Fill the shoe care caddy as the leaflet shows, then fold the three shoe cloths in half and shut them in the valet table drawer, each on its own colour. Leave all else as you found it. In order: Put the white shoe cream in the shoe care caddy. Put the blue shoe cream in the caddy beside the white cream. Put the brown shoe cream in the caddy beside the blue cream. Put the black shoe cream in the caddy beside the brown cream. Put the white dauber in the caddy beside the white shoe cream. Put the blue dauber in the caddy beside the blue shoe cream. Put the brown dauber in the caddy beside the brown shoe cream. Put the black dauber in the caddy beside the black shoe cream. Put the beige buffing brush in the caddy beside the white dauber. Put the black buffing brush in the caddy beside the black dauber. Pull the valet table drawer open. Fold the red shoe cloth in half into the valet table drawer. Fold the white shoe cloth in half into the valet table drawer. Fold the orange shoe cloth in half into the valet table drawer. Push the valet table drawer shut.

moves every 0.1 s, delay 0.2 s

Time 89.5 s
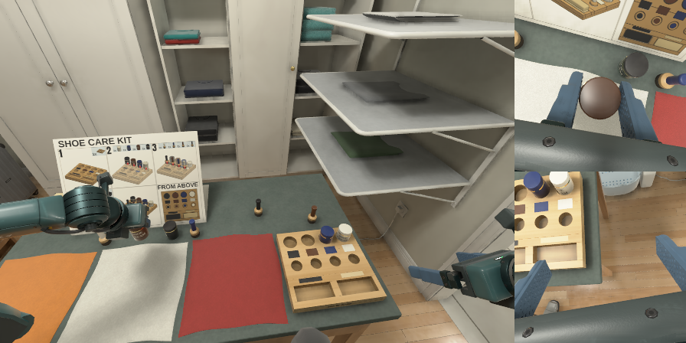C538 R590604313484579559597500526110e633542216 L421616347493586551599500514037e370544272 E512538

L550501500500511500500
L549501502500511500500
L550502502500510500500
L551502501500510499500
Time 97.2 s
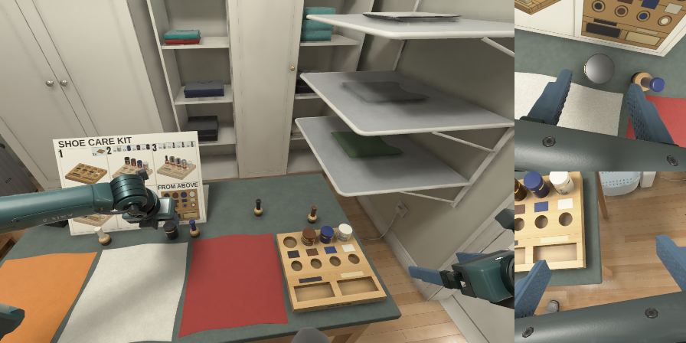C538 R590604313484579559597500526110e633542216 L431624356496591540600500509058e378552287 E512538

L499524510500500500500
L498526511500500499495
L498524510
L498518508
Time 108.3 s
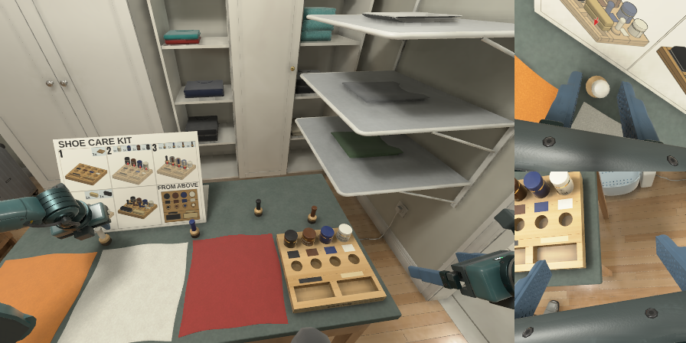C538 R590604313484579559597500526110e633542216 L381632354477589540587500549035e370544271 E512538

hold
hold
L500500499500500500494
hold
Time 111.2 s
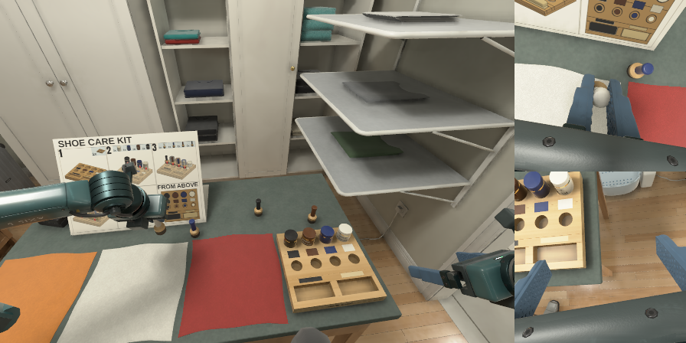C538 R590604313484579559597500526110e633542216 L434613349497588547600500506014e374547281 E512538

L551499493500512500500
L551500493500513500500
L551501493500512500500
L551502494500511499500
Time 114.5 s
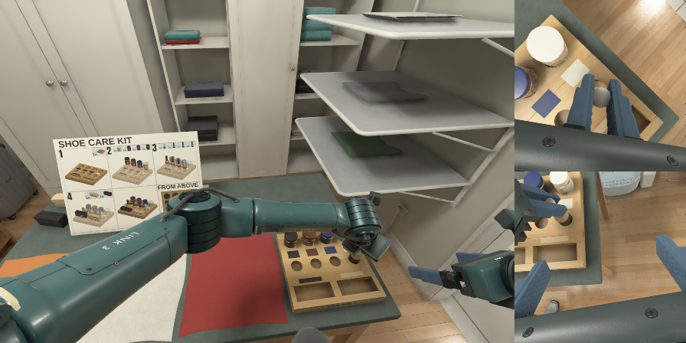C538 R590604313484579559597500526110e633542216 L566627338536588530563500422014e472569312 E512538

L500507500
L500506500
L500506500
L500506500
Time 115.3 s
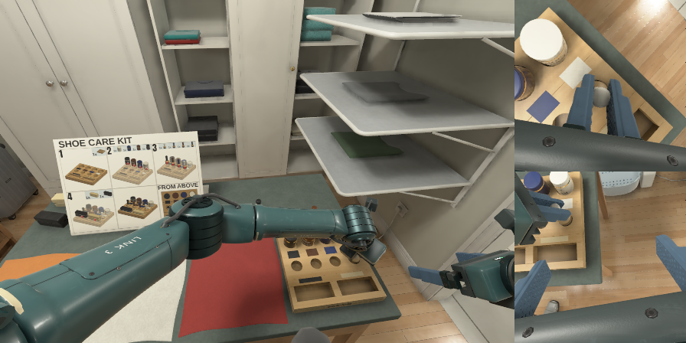C538 R590604313484579559597500526110e633542217 L566632338537588530563500422014e473571310 E512538

hold
hold
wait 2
L498491499
L496482498
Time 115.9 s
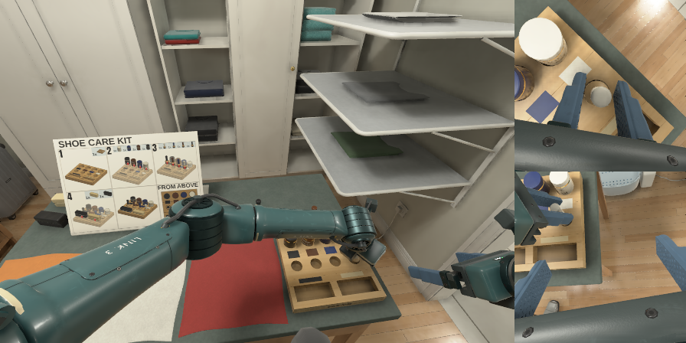C538 R590604313484579559597500526110e633542216 L566633338536588530563500422030e473571310 E512538

L494475497
L491472496500499500500
L482476499500496500500
L472482502499493501505e475497510
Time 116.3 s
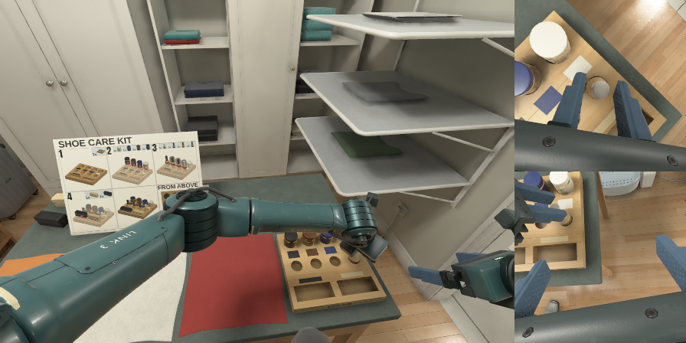C538 R590604313484579559597500526110e633542216 L565626337537588530563500422030e470568313 E512538

L462490506499491501500
L455496508499489500500
L451498510499488500500
L450499510499487501500
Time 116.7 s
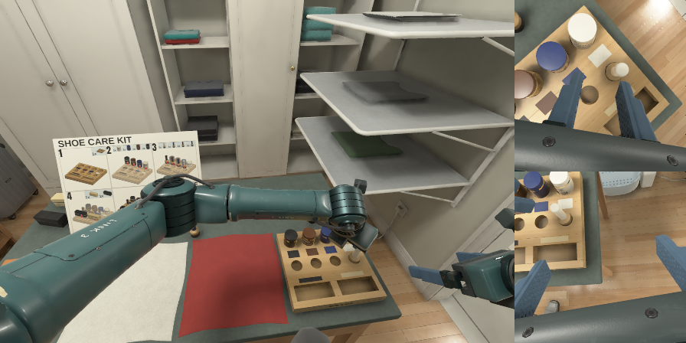C538 R590604313484579559597500526110e633542216 L553617338533588533570500429035e459566317 E512538

L451499510500487501500
L452500509500488501505e462503497
L451501508499488501500
L449501508499488500500
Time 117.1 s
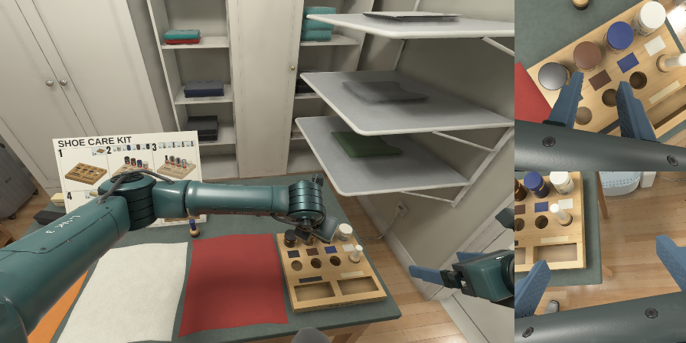C538 R590604313484579559597500526110e633542216 L531616342526589538582500443035e442565319 E512538

L450500509499488500500
L452499509499488501500
L451499508499488501500
L451499507500488500504
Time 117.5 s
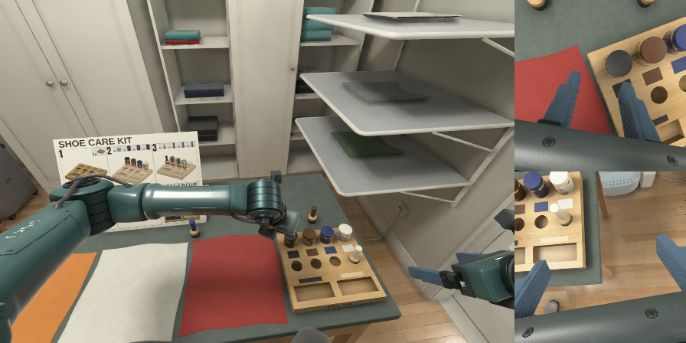C538 R590604313484579559597500526110e633542216 L510617345519589541591500459040e424566316 E512538

L451500508500488500500
L452501509499488501500
L451501509499487501500
L451502508499487501500
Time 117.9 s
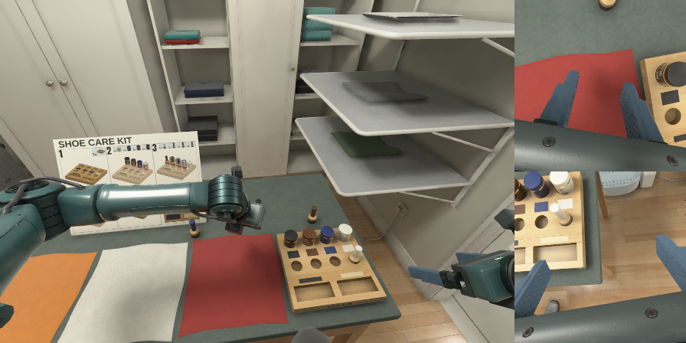C538 R590604313484579559597500526110e633542216 L488616349511589544597500476044e408563311 E512538

L452505508500491500500
L454507508500495500500
L456509507
L462510507
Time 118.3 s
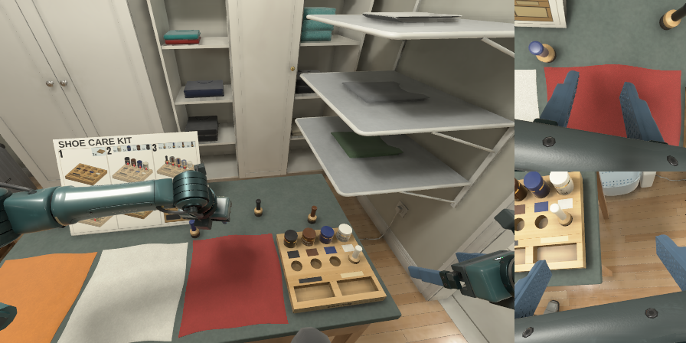C538 R590604313484579559597500526110e633542216 L466617352503590544600500493044e394560303 E512538

L471509506
L481507504
L491504502
L497501500
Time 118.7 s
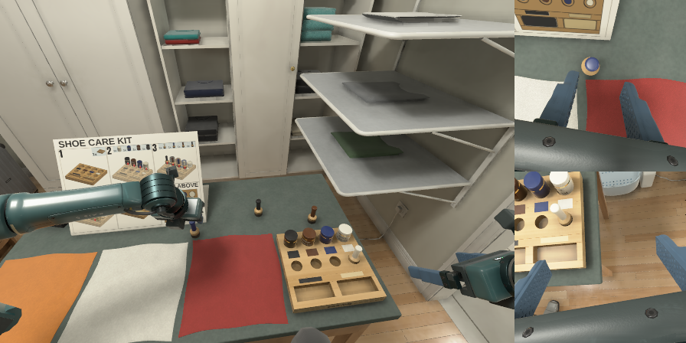C538 R590604313484579559597500526110e633542216 L450621355502590544600500495044e385556294 E512538

hold
hold
L501507504500500500497
L502516508500500500494
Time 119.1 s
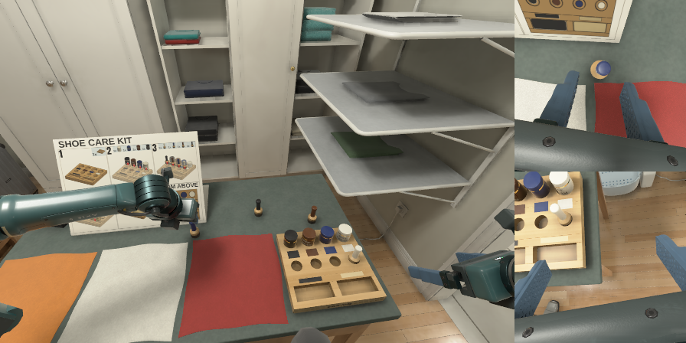C538 R590604313484579559597500526110e633542216 L447622356502590544600500495044e384556293 E512538

L502523512500500500495
L502524513500500500496
L501521511
L501515509
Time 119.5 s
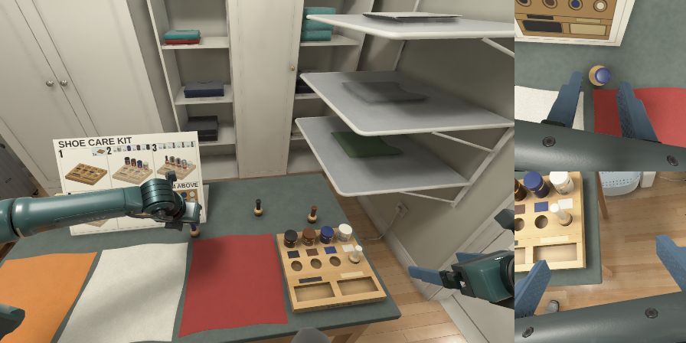C538 R590604313484579559597500526110e633542216 L448628359502590544600500495037e386559295 E512538

L501508505
hold
hold
hold
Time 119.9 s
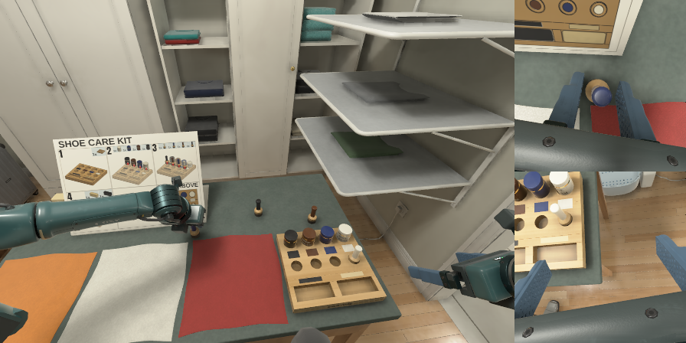C538 R590604313484579559597500526110e633542216 L448635363502590544600500495034e389562297 E512538

L499500500500500500494
hold
L500500500500500500494
hold
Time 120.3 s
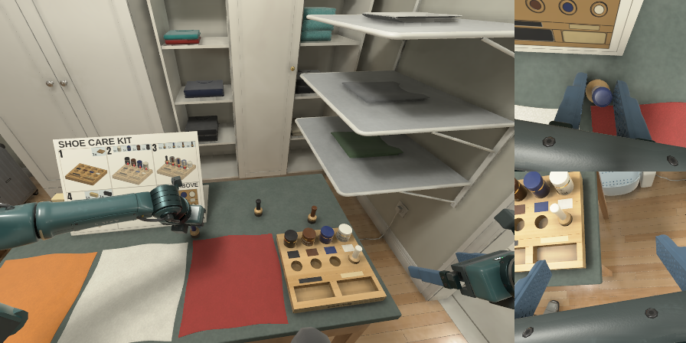C538 R590604313484579559597500526110e633542216 L448635363502590544600500495028e389562297 E512538

L500500500500500500494
hold
L500500500500500500494
hold
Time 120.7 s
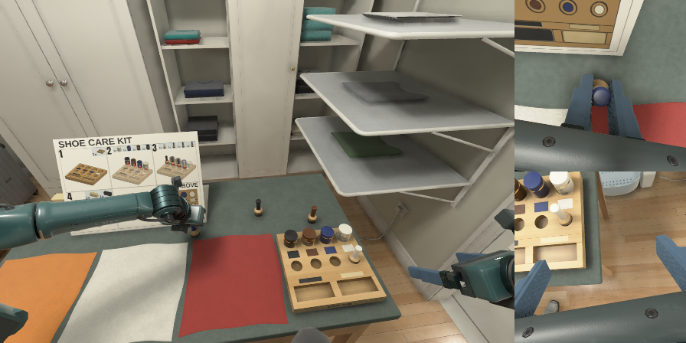C538 R590604313484579559597500526110e633542216 L448635363502590544600500495017e389562297 E512538

hold
hold
L500500500500500500495
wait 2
L500491500
L499480500
L500469500
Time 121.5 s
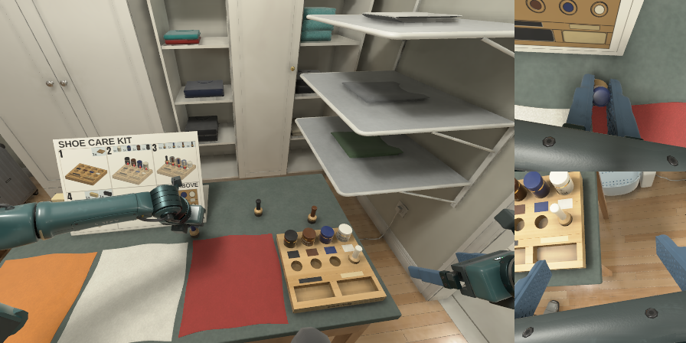C538 R590604313484579559597500526110e633542216 L448635362502590544600500495015e389562297 E512538

L503463498
L514463492500504500500
L526469486500508500500
L537482483500510500500
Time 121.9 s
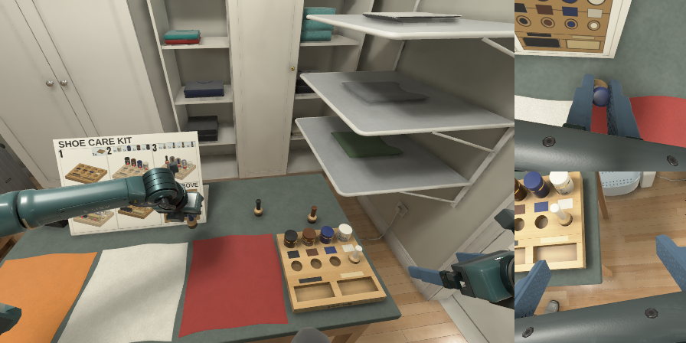C538 R590604313484579559597500526110e633542216 L449621362502590544600500495015e387557296 E512538

L543494482500511500500
L546500481500512500500
L549501481500512500500
L549500481500512500500
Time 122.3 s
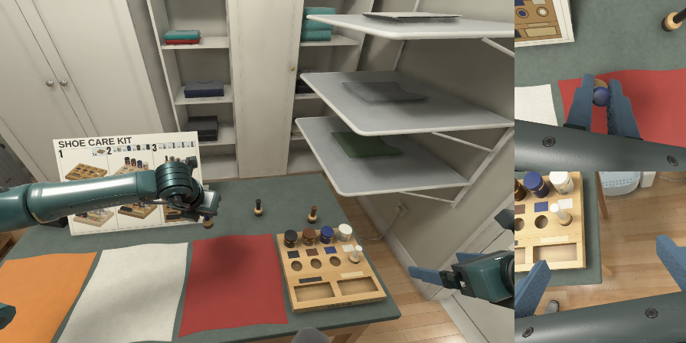C538 R590604313484579559597500526110e633542216 L466614354509590543598500479015e391557300 E512538

L549499481500513500500
L549499481500513500500
L549499481500512500500
L549499484500512500500
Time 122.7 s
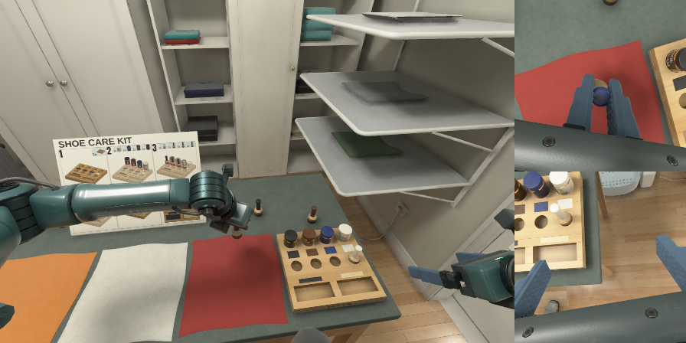C538 R590604313484579559597500526110e633542216 L487614346517590541592501461015e402561308 E512538

L549500487500512500500
L550501489500511499500
L550501491500509499500
L550502493500508500500
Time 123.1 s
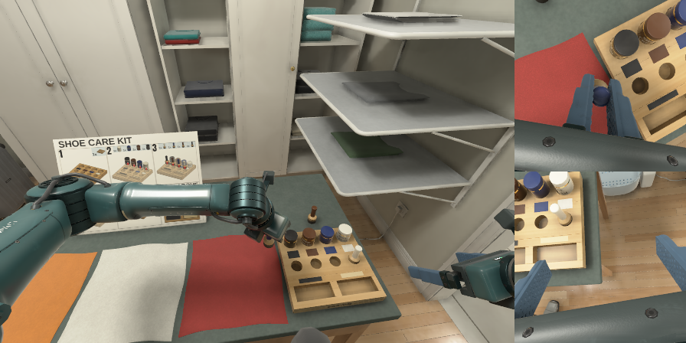C538 R590604313484579559597500526110e633542216 L509614339523590537584501445015e419564315 E512538

L551503495500508500500
L551504497500509499500
L549503498500509499500
L545505498500508500500
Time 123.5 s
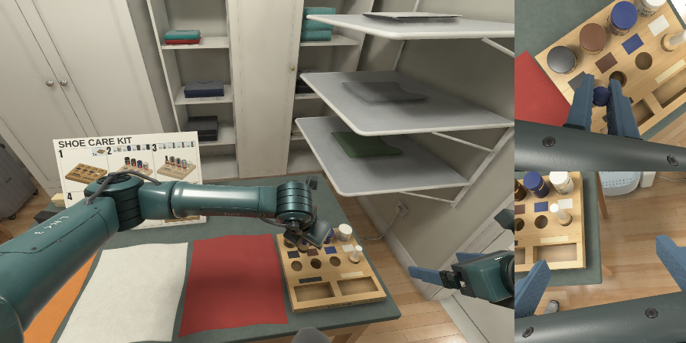C538 R590604313484579559597500526110e633542216 L532615337528590533576501435015e438566319 E512538

L540508498500507500500
L526516499
L512522500500502499500
L504523501
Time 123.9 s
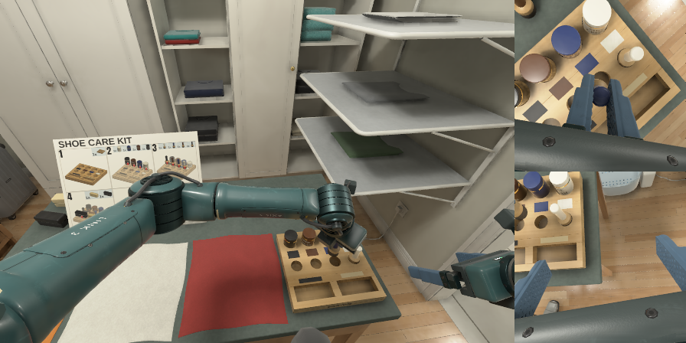C538 R590604313484579559597500526110e632542217 L550618336532590530568500427015e456565318 E512538

L500518501
L500511500
hold
hold
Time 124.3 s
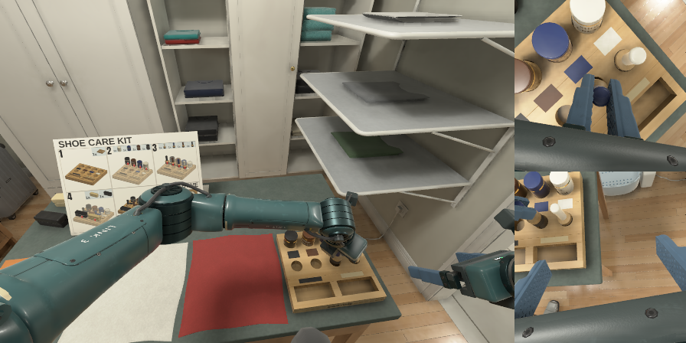C538 R590604313484579559597500526110e633542216 L552627336533590529567500426015e459569316 E512538

hold
L500503500
L501506500
L501508500
L500507500
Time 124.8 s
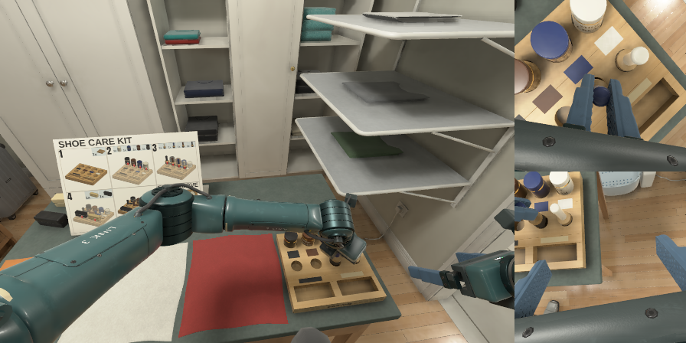C538 R590604313484579559597500526110e633542216 L552628336533590529567500426015e460570315 E512538

L500507500e501506497
L500507500e501506497
Le501503499
hold
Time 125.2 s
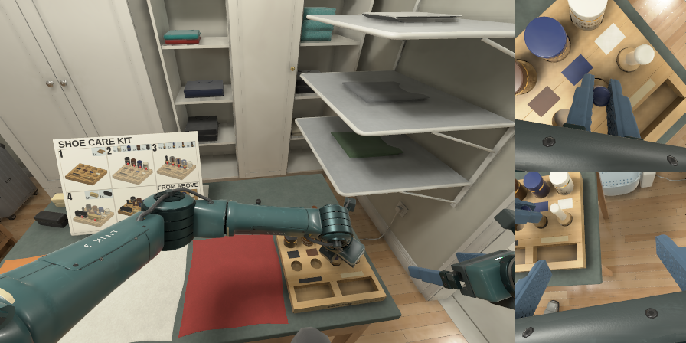C538 R590604313484579559597500526110e633542216 L552632336533590529567500426015e460571314 E512538

hold
hold
L500501500500500500516
hold
L500500500
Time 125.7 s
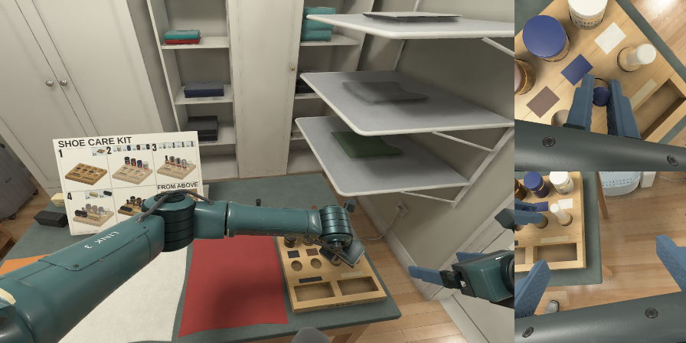C538 R590604313484579559597500526110e633542216 L552632336533590529567500426015e460572314 E512538

hold
hold
hold
L499493500
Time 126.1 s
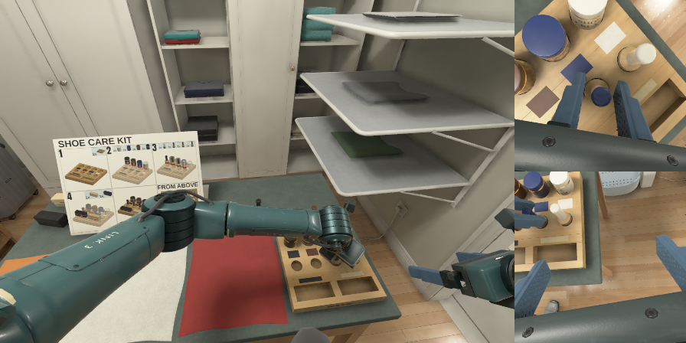C538 R590604313484579559597500526110e633542216 L552632336533590529567500426031e460572314 E512538

L499485500
L499478499
L498474500500499500505
L494478509500498500500
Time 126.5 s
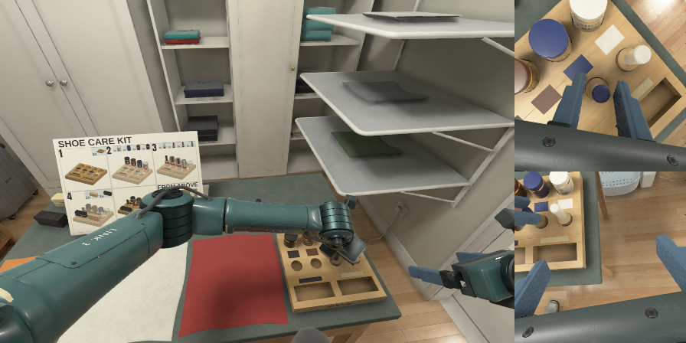C538 R590604313484579559597500526110e633542216 L552628336533590530567500426031e460571315 E512538

L490484521501497500500
L489494532501495500500
L489501540501494499504
L487505543501494499500
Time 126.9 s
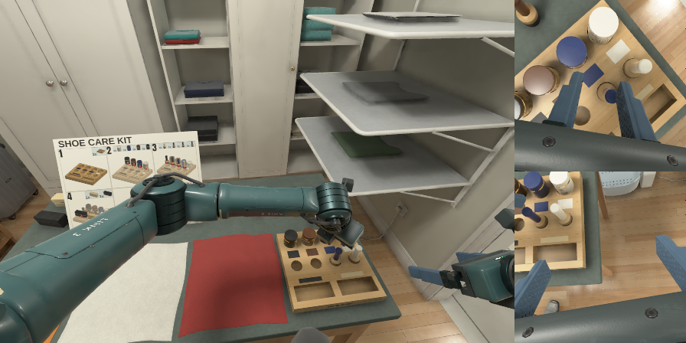C538 R590604313484579559597500526110e633542216 L549619342532589532570501428036e457566318 E512538

L486504542501494499503e497501500
L487502539501495499500
L488503533501495499500
L492502525
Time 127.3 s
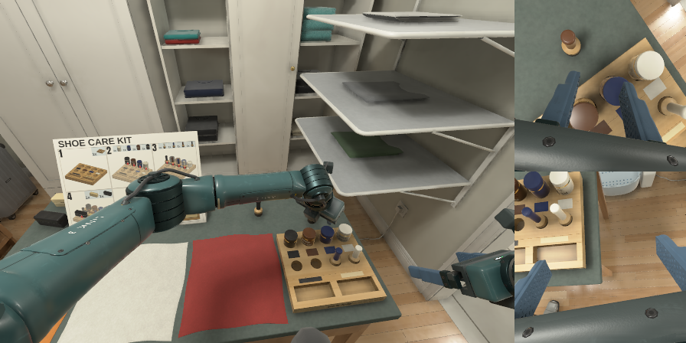C538 R590604313484579559597500526110e633542216 L543621361530589535576500435043e456565318 E512538

L495501517500498500500
L498500509
L500500503501499500504
hold
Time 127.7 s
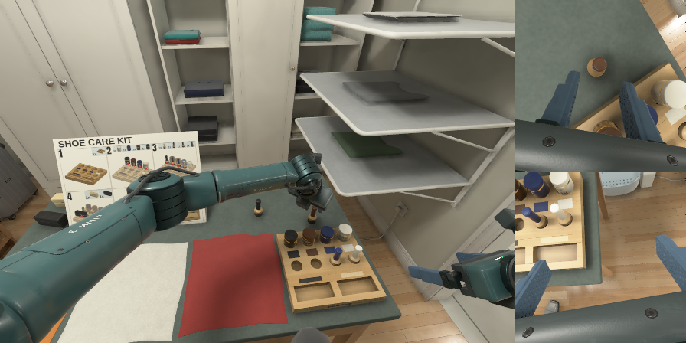C538 R590604313484579559597500526110e633542216 L540622370529589537579500439043e456564318 E512538

hold
hold
hold
L502508503500500500494
L505516507
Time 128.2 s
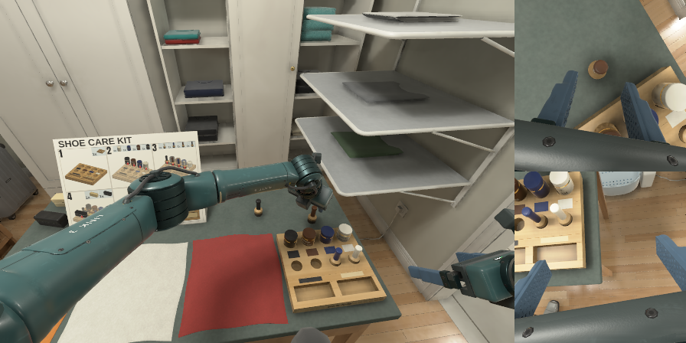C538 R590604313484579559597500526110e633542216 L540622371528588538579501439047e457564318 E512538

L508522509
L509524509500500500494
L508521508
L505516507
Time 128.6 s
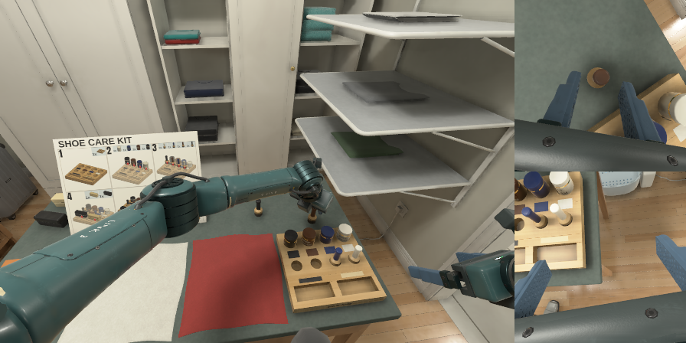C538 R590604313484579559597500526110e633542216 L543629374528588537579500439036e461566317 E512538

L502509504
hold
hold
hold
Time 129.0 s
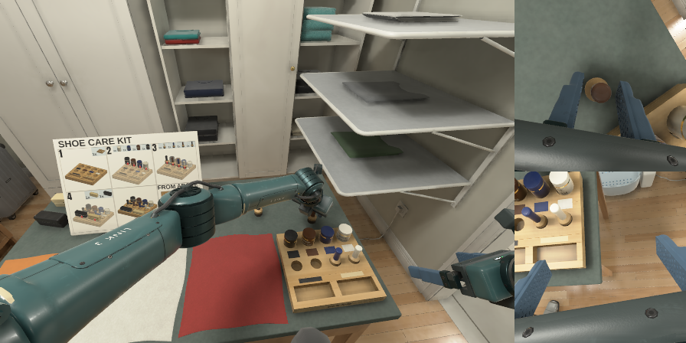C538 R590604313484579559597500526110e633542216 L544635376528588538579500439035e469568313 E512538

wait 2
L500500500500500500494
hold
L500500500500500500494
L500500500500500500494
L500500500500500500494
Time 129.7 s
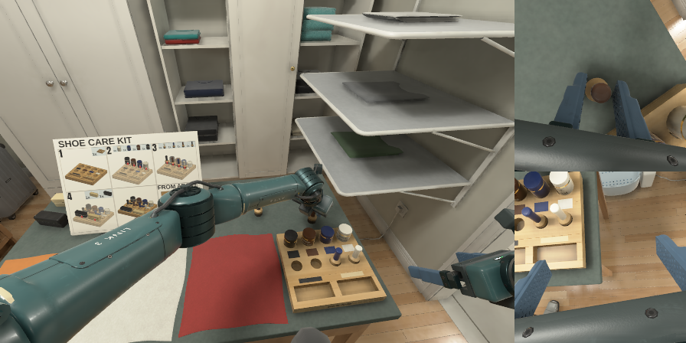C538 R590604313484579559597500526110e633542216 L544635376528588538579501439026e469568313 E512538

L500500500500500500494
L500500500500500500494
L500500500500500500494
hold
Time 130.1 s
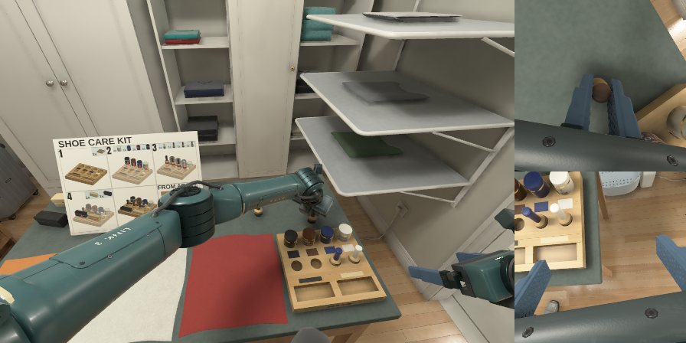C538 R590604313484579559597500526110e633542216 L544635376528588538579501439015e469568313 E512538

hold
L500500500500500500495
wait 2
L500491501
L500481501
L500470501
L500463500
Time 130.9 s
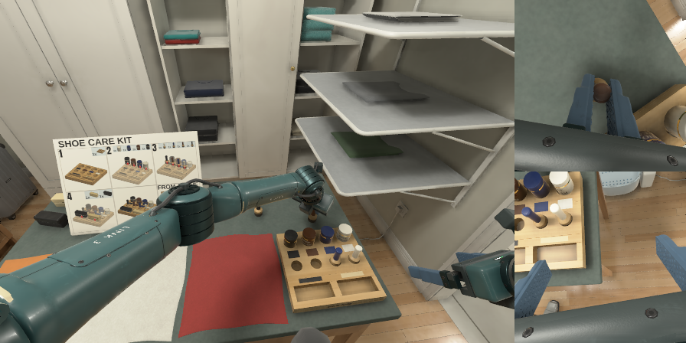C538 R590604313484579559597500526110e633542216 L544632376528588538579501439014e468567314 E512538

L499460491
L498464480499502500500e479490509
L496478468500503500500e476499506
L494493458500504500500
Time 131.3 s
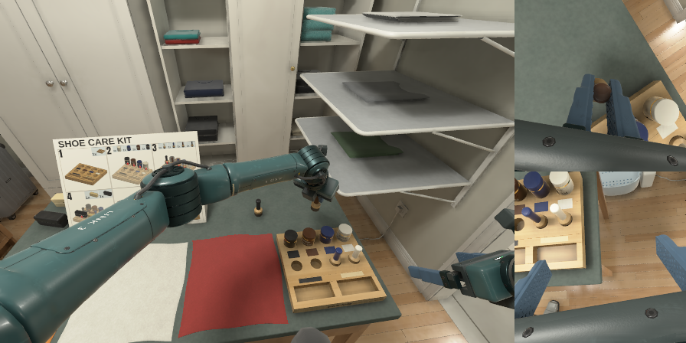C538 R590604313484579559597500526110e633542216 L544616374529588538579501439014e463561318 E512538

L493502452499504500500
L493504451499504500500
L494505452500504501500
L495505455500504501500
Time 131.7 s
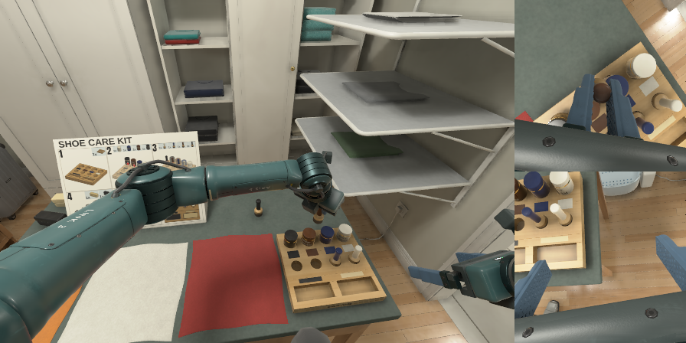C538 R590604313484579559597500526110e633542216 L542613355531588536575500434014e452562320 E512538

L496510462499503500500
L497515471499503500500
L498521484e497515495
L499525493
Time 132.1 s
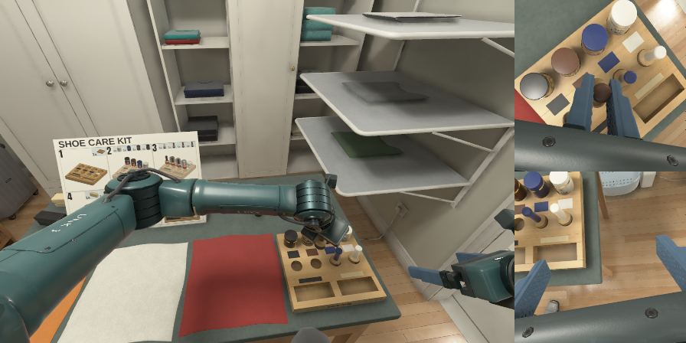C538 R590604313484579559597500526110e633542217 L540616338533588534572500431014e447565319 E512538

L500523497
L500517499
L500509500
L500502500
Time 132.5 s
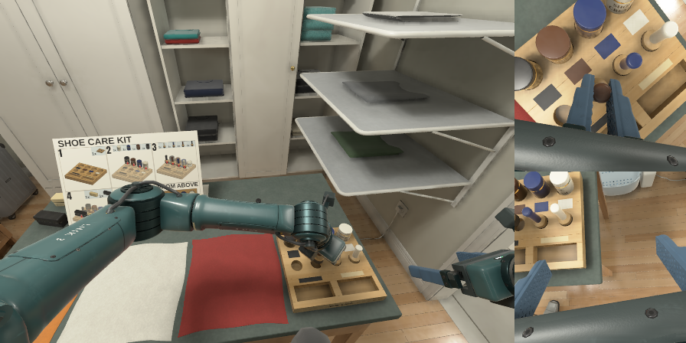C538 R590604313484579559597500526110e633542216 L539625334533588534571501430014e446570317 E512538

hold
hold
L499503500
L498506500
L498507500
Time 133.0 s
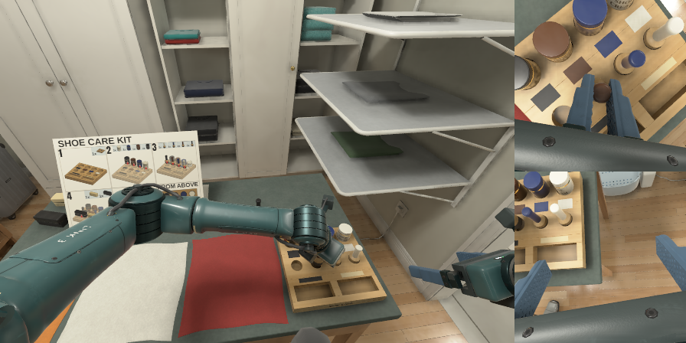C538 R590604313484579559597500526110e633542216 L539626334533588534571500430014e446571317 E512538

L499507500
L500507500
L500506500
L500506500
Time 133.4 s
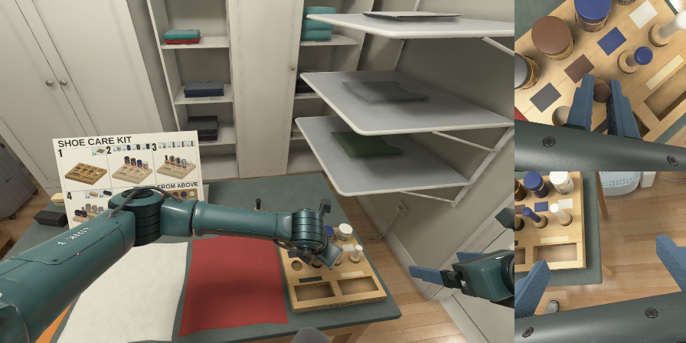C538 R590604313484579559597500526110e633542216 L539629334533588534571501430014e446572316 E512538

L500506500
hold
hold
L500502500500500500516
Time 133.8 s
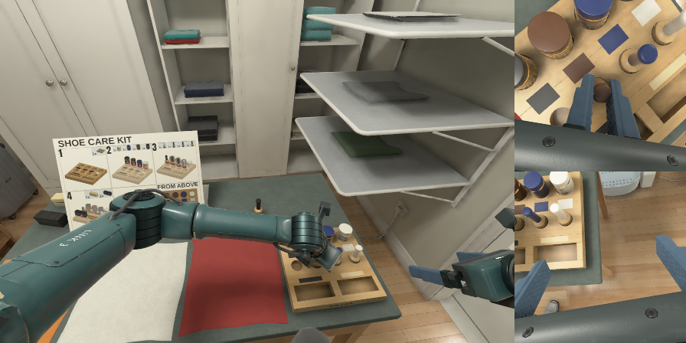C538 R590604313484579559597500526110e633542216 L539631334533588534571501430014e446573316 E512538

hold
L500501500
hold
hold
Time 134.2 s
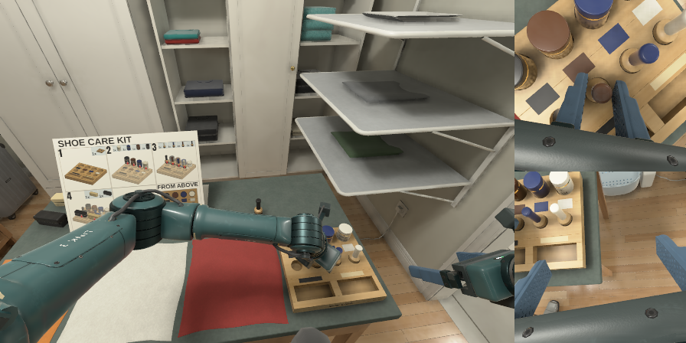C538 R590604313484579559597500526110e633542216 L539632334533588534571501430030e446573316 E512538

hold
L500492499
L499484499
L498476499
L496473500500499500504
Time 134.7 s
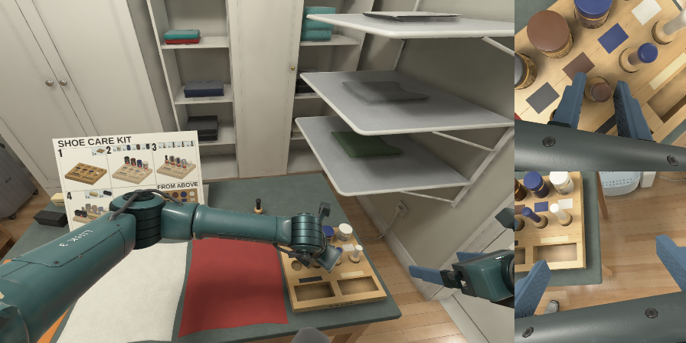C538 R590604313484579559597500526110e633542216 L539631334533588534571501430030e446572316 E512538

L489476508499497500500
L481484518499495500500
L474492528499494500500
L469500532499493501500
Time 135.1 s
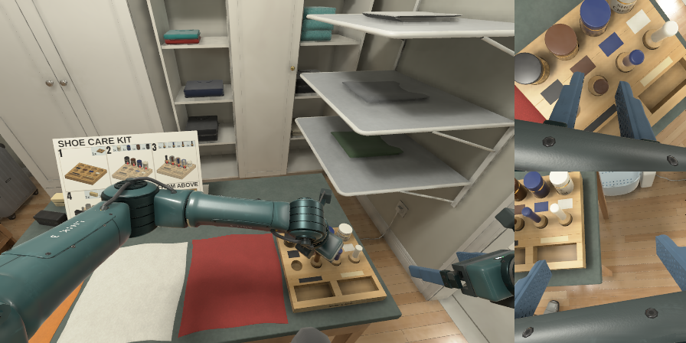C538 R590604313484579559597500526110e632542216 L536620335532588534573500431034e443567318 E512538

L467502536500491501500e477499498
L467503536500491501504
L467504536499491501500
L468503535499491500504
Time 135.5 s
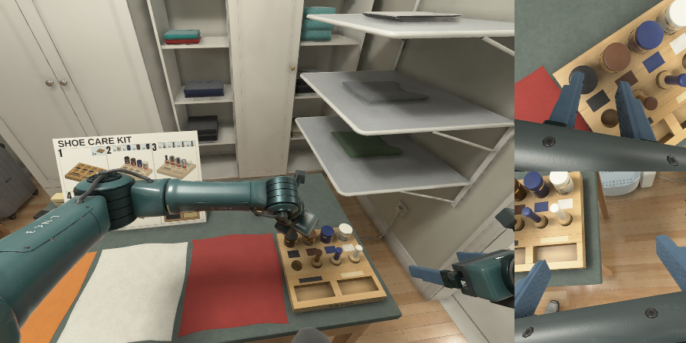C538 R590604313484579559597500526110e633542216 L523618349528589537580500440034e433565319 E512538

L468504535500492500500
L469504534500492501500
L471503532499492501500
L474502529499493500503
